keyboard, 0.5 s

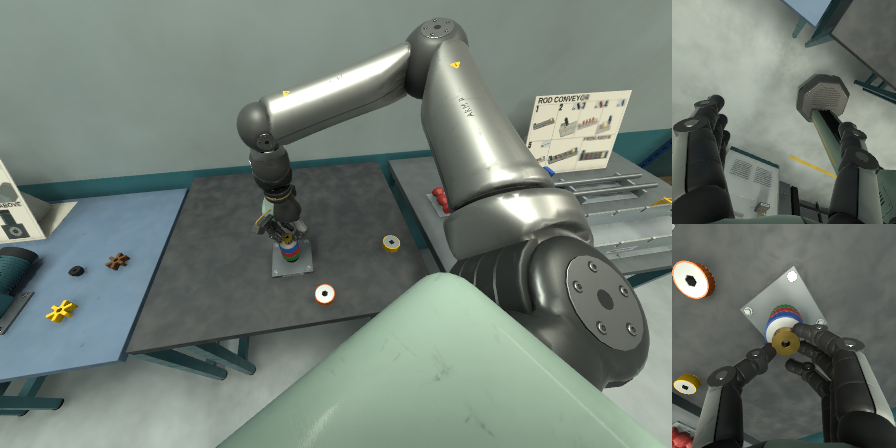R -127 489 371, 0 100 1, -92 0 38, 22, tips 0 -18 144, 23 19 146, 0 22 147, -23 7 143. L -528 248 -104, 0 100 0, 81 0 59, 126, tips 0 76 145, 23 -74 147, 0 -74 147, -23 -74 147. Base. Head -36 50. Camera 602, 0 77 64, 100 0 0

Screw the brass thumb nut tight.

R> d1 e7 x16 middle 0 1 0
